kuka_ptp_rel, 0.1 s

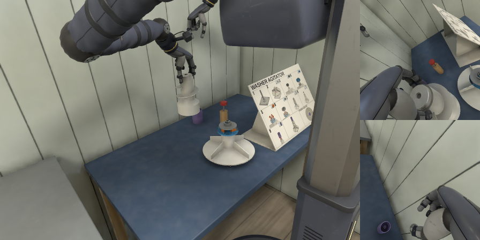R joints 71 59 -68 96 81 -59 -1, 591 -271 462, 0 0 -100, 82 57 0, 16, tips 15 25 124, 15 70 125, 6 43 74, -10 40 66, -22 39 60. L joints 63 22 -84 97 68 -52 -5, 462 -69 333, 0 0 -100, -20 98 0, 48, tips 15 -14 124, 24 -77 125, 6 -77 125, -10 -42 56, -22 -41 51. Torso joints 900. Base. Camera -217 512 587, 71 -55 -44, -65 -75 -11

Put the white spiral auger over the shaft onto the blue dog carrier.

R: PTP_REL {A1 -0.01, A2 0.00, A3 0.00, A4 -0.05, A5 0.03, A6 0.01, A7 -0.06}
R: GRIP(16.7)
L: PTP_REL {A1 -0.78, A2 -1.17, A3 -0.20, A4 3.78, A5 -5.33, A6 -2.69, A7 7.82}
L: GRIP(33.5)
